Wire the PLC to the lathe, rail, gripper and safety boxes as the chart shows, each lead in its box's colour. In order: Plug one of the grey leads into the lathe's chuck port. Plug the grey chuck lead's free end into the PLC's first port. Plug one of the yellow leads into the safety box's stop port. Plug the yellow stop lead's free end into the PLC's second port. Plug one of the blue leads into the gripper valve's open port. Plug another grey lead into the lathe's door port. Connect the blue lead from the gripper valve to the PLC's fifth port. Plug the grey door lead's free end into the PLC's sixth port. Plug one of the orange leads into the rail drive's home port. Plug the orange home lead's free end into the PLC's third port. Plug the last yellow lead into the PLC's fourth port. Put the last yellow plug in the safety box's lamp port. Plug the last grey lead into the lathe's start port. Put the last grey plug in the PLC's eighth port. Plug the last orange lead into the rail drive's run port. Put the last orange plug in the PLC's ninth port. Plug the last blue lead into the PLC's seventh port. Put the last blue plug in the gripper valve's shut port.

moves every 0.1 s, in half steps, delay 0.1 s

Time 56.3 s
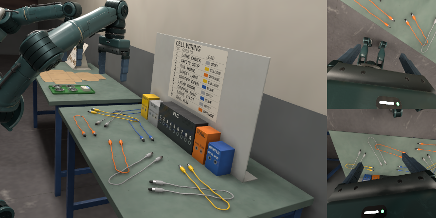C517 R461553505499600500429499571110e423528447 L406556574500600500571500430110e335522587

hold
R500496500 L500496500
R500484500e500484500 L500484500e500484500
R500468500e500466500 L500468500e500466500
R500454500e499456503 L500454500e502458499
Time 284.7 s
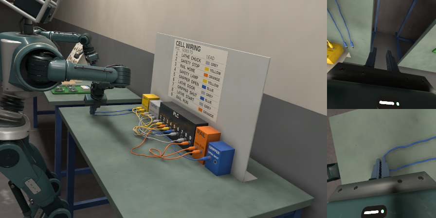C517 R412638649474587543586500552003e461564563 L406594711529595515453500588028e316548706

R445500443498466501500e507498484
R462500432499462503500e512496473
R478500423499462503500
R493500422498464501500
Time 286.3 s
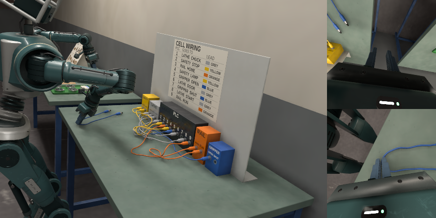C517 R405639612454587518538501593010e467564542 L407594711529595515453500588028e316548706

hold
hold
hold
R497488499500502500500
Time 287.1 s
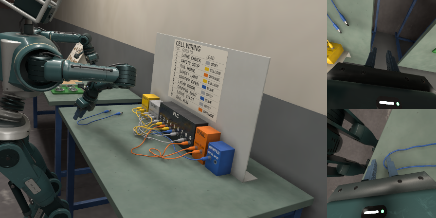C517 R404631612456587524547500588028e468558541 L407594711529595515453500588028e316548706

R538460552500558500500
R549468562502564499500
R555476566502566499500
R558480566501566502500
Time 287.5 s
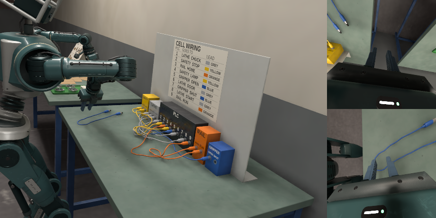C517 R413623624471587540581500558028e468551541 L407594711529595515453500588028e316548706

R559480565501568502500
R558484564502568499500
R561486564502568499500e489492545
R560494563502566499500
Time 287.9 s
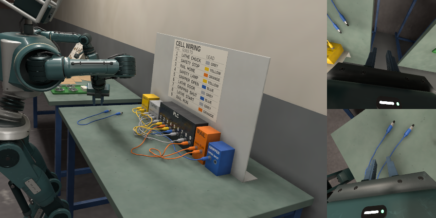C517 R425620638494587549599501511028e466550548 L407594711529595515453500588028e316548706

R559502561502566499500
R555514557500564500500
R552524551500562500500
R541530541502554499500
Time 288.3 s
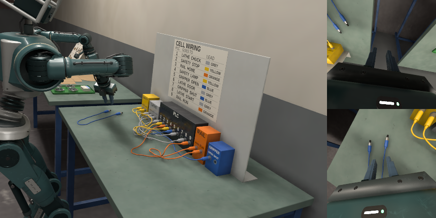C517 R438621652518587546593501463028e463552560 L407594711529595515453500588028e316548706

R529528527502540499500
R517520514500526500500
R507510505
hold
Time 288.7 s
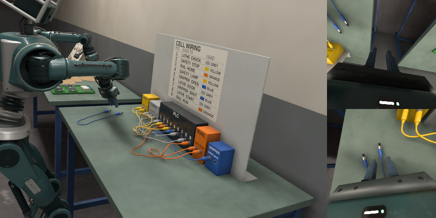C517 R444626657530587540580501439028e458557569 L407594711529595515453500588028e316548706

hold
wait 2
R507512512500502500500
R515526526
R517536530500502500500
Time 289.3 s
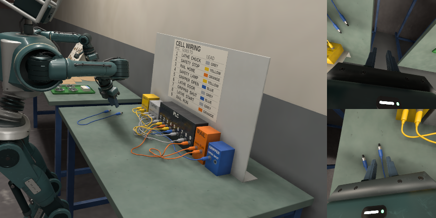C517 R445627658530587540579501439028e458558570 L407594711529595515453500588028e316548706

R516540528500504500500
R513540520e483520523
R510536513
R507530508502500499500
